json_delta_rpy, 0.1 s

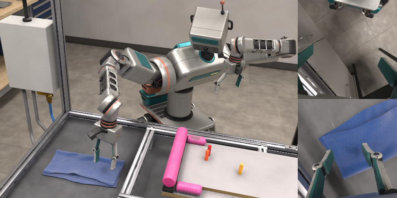R 559 -783 866, 0 -12 -99, -85 -52 6, 68. L 437 -16 947, -12 0 -99, 0 100 0, 144. Camera 1588 -1242 1831, -72 47 -51, 52 85 4

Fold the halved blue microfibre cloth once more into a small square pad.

{"right": {"position": {"x": 5.8, "y": 11.7, "z": -1.6}, "rotation": {"roll": 0.7, "pitch": -0.5, "yaw": 4.2}}}
